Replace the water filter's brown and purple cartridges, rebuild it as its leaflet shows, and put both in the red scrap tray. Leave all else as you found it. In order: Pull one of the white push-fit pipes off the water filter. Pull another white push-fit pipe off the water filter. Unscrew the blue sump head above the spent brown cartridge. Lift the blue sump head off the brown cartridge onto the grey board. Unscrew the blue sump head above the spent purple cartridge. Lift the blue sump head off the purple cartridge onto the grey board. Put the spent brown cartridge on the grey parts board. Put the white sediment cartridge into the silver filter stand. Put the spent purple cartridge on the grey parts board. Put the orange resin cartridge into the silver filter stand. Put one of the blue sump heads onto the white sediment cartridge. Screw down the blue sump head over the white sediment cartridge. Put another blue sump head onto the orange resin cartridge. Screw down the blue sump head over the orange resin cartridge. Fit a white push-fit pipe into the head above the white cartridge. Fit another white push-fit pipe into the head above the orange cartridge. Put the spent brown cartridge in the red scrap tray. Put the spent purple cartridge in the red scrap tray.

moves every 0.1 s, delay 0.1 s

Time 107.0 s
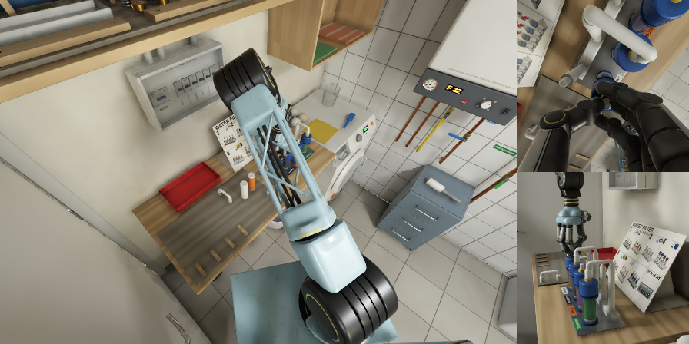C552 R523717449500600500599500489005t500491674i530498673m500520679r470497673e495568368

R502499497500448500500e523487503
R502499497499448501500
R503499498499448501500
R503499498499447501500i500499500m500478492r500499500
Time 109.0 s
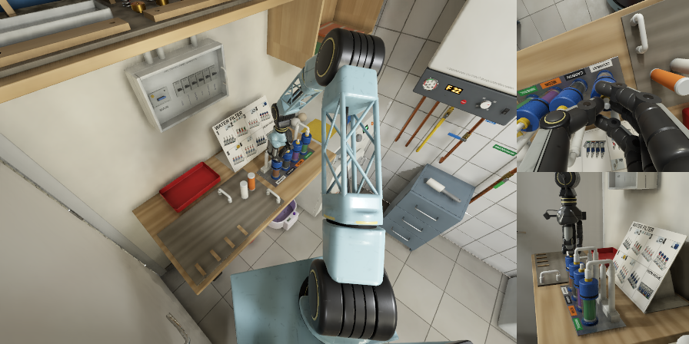C552 R526716449500600500413500450006t500491674i530497673m500520679r470496673e550561375

R498500502500475500500
R499500501
hold
hold
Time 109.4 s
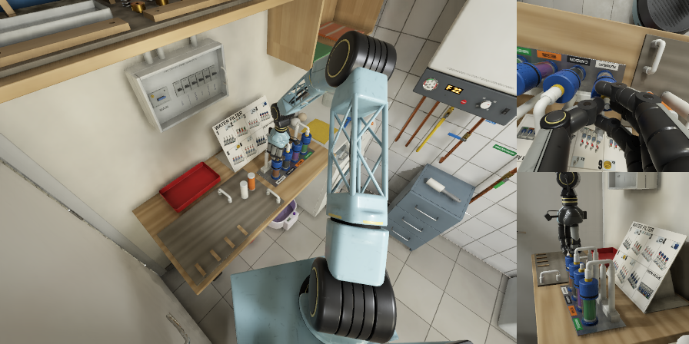C552 R526716449500600500440500420005t500491674i530497673m500520679r470496673e556563376

R499500500500504500500t500509496m500487496
R500500500500510500500t500500499m500499500
R500500500500523500500t500499500i500501500m500501500r500501500
R500500499501536500500
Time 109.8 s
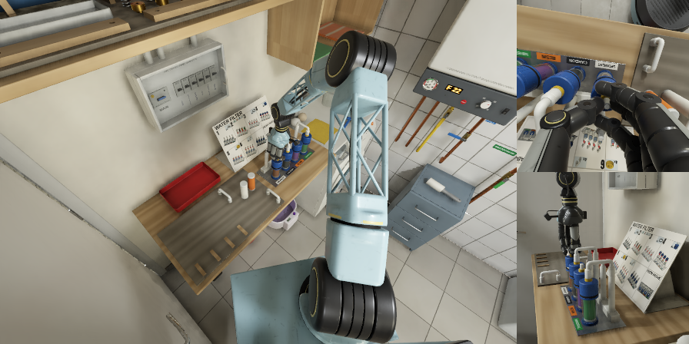C552 R526716449500600500433500426008t500490675i530497673m500521680r470496673e554562376

R500500498501547499500t500499500i500502500m500500499r500502500
R500500497500552500500i500502500m500500499r500502500e469493497
R500500497500555500500t500495500i500506501m500504500r500506501
R500500497500557500500t500490500i500516503m500507499r500517503
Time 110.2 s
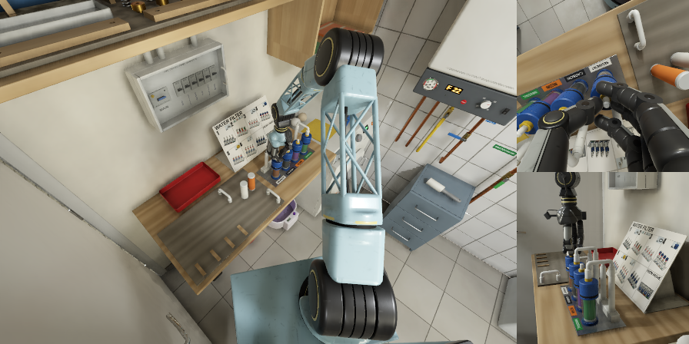C552 R526716449499600500401500483011t500488675i530499673m500522679r470498673e543559374

R499500498500558500500t500487500i500519504r500520504
R499500498500558500500t500491501i500516504m500502500r500517504
R499500498500557500500t500496501m500499500
R498500498500557500500i500505501m500498500r500505502
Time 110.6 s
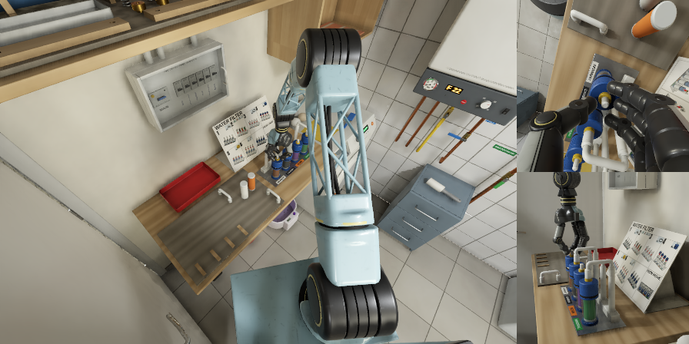C552 R526716448499600500414499552027t500477675i530517677m500528678r470516676e534558373

R498500499500557500500m500497500
R498500499499557499500m500497500
R499500500500557499500m500497500r500501500
R498500500500556500500m500497500
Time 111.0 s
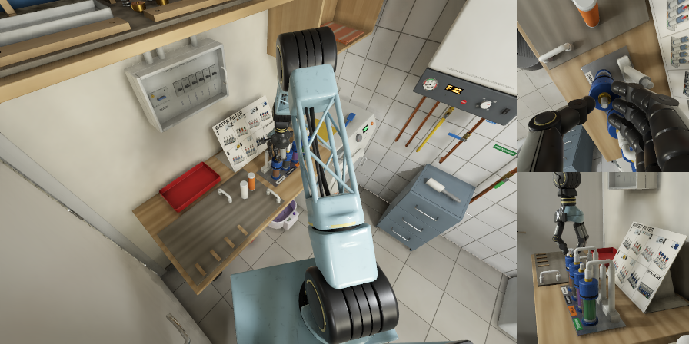C552 R525716448500600500478500598025t500476676i530521678m500525678r470521678e522559372

R498500500500555500500m500497500
R499500501500554500500
R499500501500554499500
R499500501500554499500e469510495
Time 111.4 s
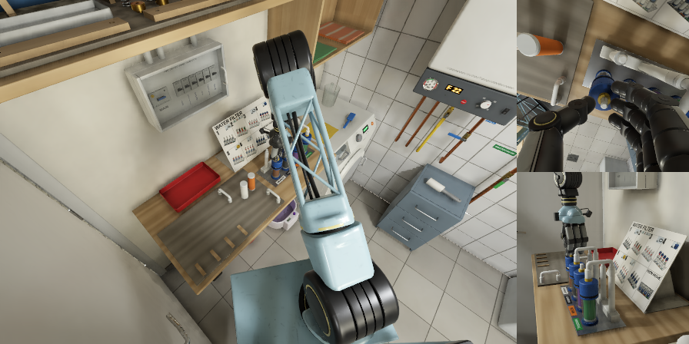C552 R524716448500600500561500579022t500476676i530522678m500522678r470521678e508562370

R499500501501553499500
R500500501501552500500
R500500501501551500500
R501499501500550500500
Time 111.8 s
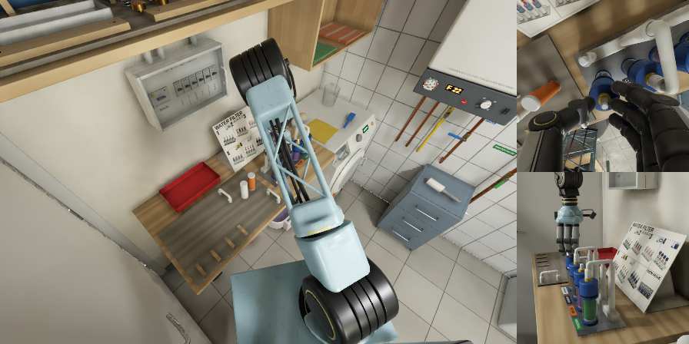C552 R524716448500600500599500516022t500476676i530522678m500521678r470522678e498566369

R500500501500550500500e474515496
R500501501500550500500
R500500501500547499500
R501500500500542499500
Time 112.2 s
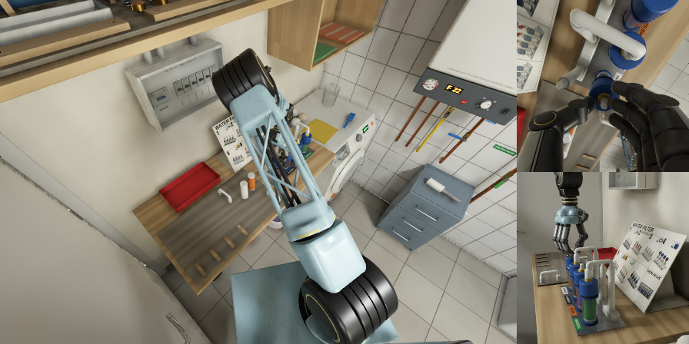C552 R524716449499600500586500448022t500476676i530522678m500521678r470522678e488572367

R501500500500527500500
R501501500500511500500
hold
hold
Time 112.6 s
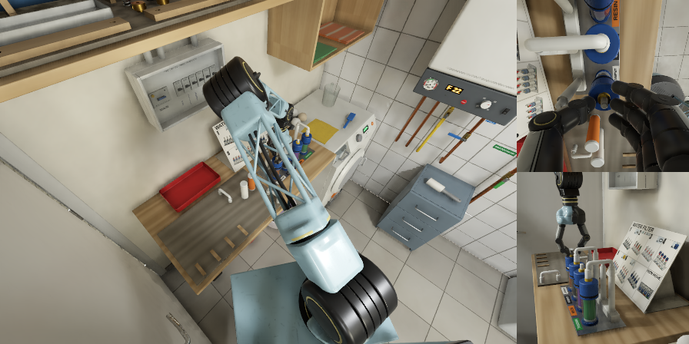C552 R524716449500600500565500424022t500476676i530522678m500521678r470522678e486574367

hold
Rt500503500i500497500m500496500r500497500
Rt500505500i500495500m500495500r500495500
Rt500505500m500495500r500495500
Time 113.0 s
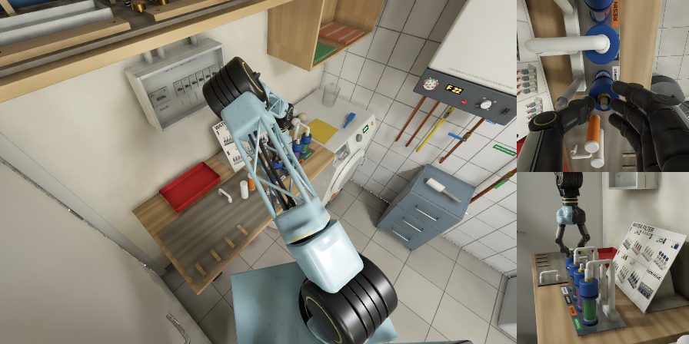C552 R524716449500600500565500424019t500478676i530520678m500520678r470520678e485574367

Rt500505500i500495500m500494500r500495500
Rt500505500i500495500m500499500r500495500
Rt500505500i500495500r500495500
Rt500505500i500495500r500494500
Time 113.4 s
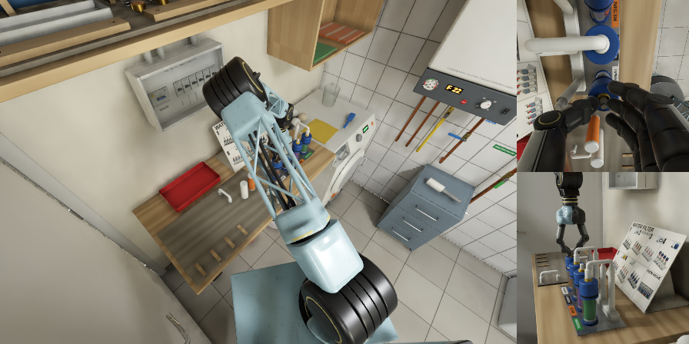C552 R524716449500600500565500424010t500483676i530514678m500517679r470514678e485574367

Rt500501500i500495500r500494500
R499500500t500499500i500495500r500495500
R498499501t500504498i500499499m500496498r500498499
R498499502t500514494i500496497m500491497r500495497
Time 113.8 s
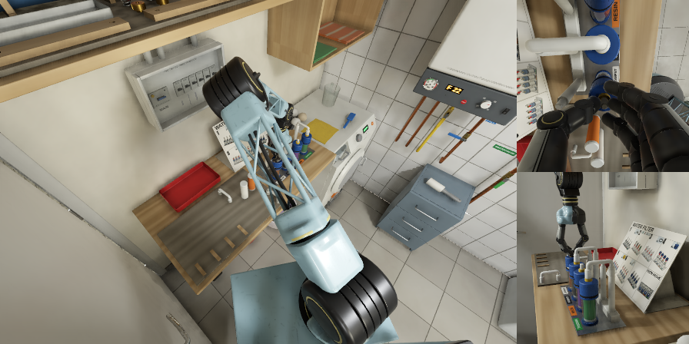C552 R524716449500600500565500424010t500485676i530509678m500518679r470508678e485574367

Rt500522490i500492496m500486495r500491495
R499500501500494500500t500522489i500491496m500483494r500491496
R499499499500479500500i500493497m500481493r500493497
R500499498500465500500t500518490m500479492
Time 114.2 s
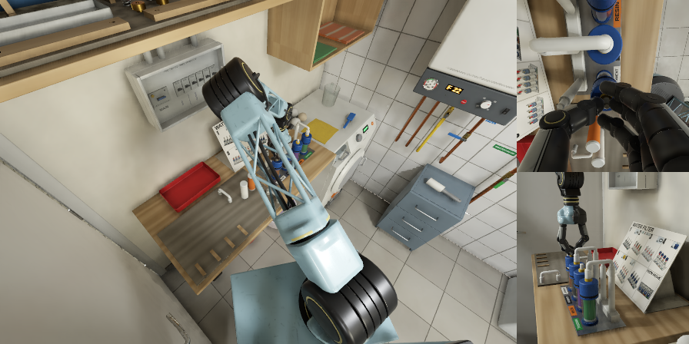C552 R523716449500600500570500428006t500491674i530501674m500520679r470499674e486574367

R500499498500456501500m500478492
R500499497500452501500i500499500e519486502
R501499497500450500500
R501499497500449500500
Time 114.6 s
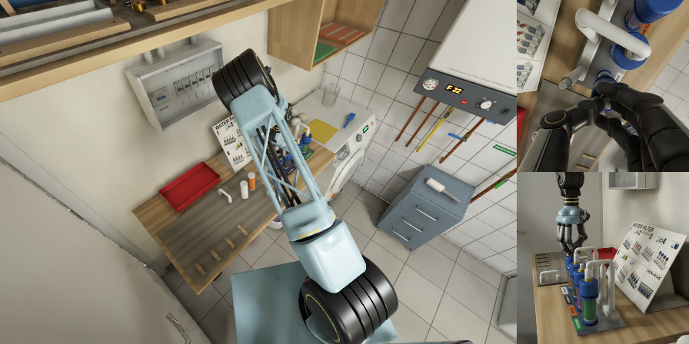C552 R523716449500600500596500473006t500491674i530498673m500520679r470497673e492570368

R502499498500449501500
R503499498500449501500
R503499498500448501500
R503499499500447500500
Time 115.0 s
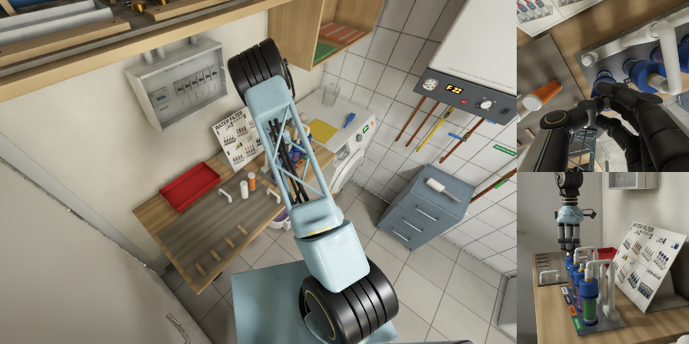C552 R523716448500600500586499551006t500491674i530498673m500520679r470497673e504563369

R504499500499447500500
R504499500499447500500
R504499501499446501500e529494505
R504499501500445501500
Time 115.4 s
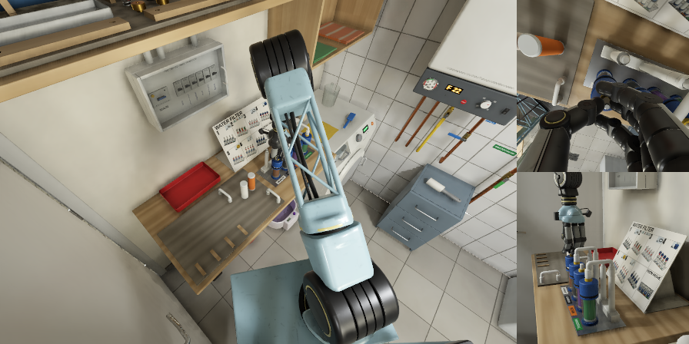C552 R524715447501600500537500593006t500491674i530498673m500520679r470497673e512560370

R504499502500444501500
R503499503500443500500
R503499504499443500500
R502500504499444500500
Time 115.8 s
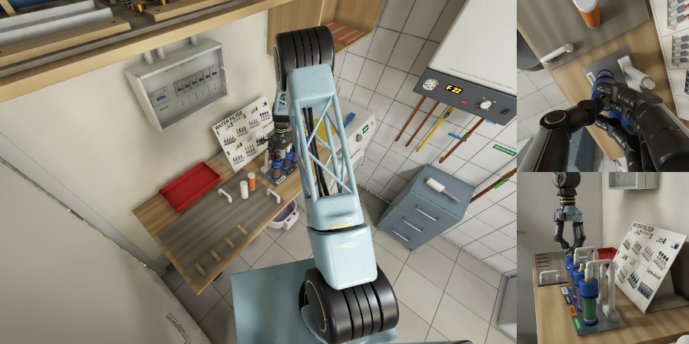C552 R525715447500600501451500587006t500491674i530498673m500520679r470497673e527558372

R502500504499444500500
R501499504500444501500
R501500504500444501500
R500500504500444500500t500518491m500477491
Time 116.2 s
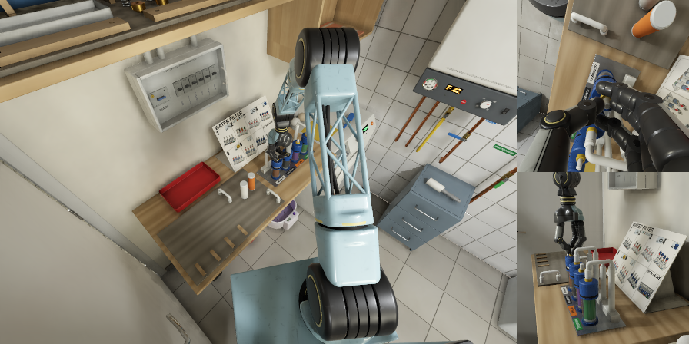C552 R526715448500600500404500527006t500491674i530498673m500520679r470497673e540558374

R499500504500444500500e525506504
R498500504500444500500
R498500503500447500500
R498500503500453500500
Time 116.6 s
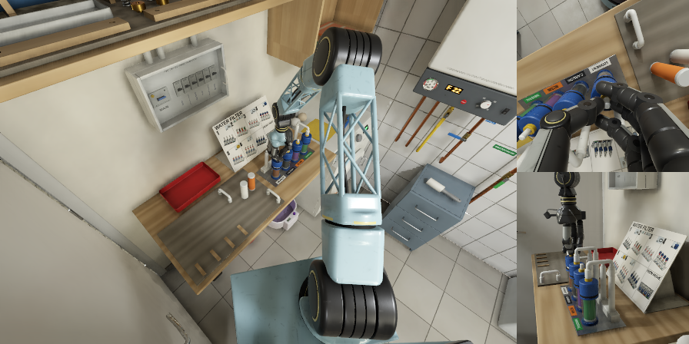C552 R527715449500600500409500459005t500491674i530498673m500520679r470497673e548560375

R498500502500467500500
R499500501500484500500
R499500500
hold
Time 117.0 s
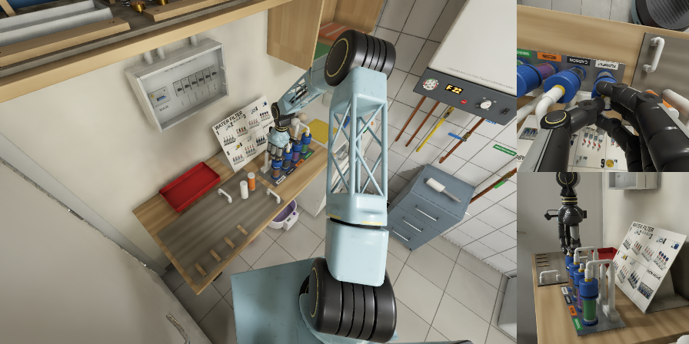C552 R526715450500600500438500421005t500492674i530498673m500521679r470497673e555562376

hold
R499500500500504500500t500508496m500487496
R500500500500510499500t500500499m500499500
R500500499500522499500t500499500i500501500m500501500r500501500
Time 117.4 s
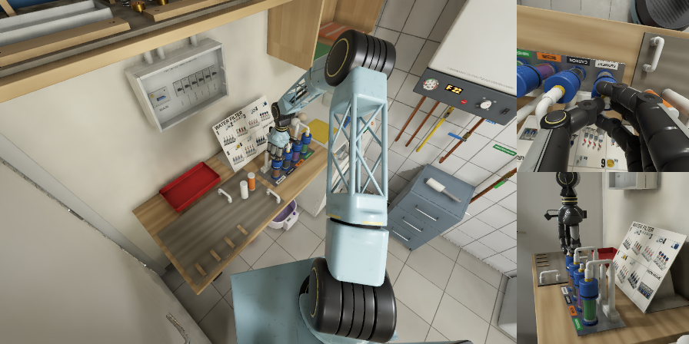C552 R526715450499600500436499424006t500491674i530498673m500521679r470497673e555562376

R500500499500535500500
R500500498500546500500t500500499i500502500r500502500
R501500497500553500500t500500499i500502500m500501499r500502500
R500500497500556499500t500495500i500506501m500505500r500506501
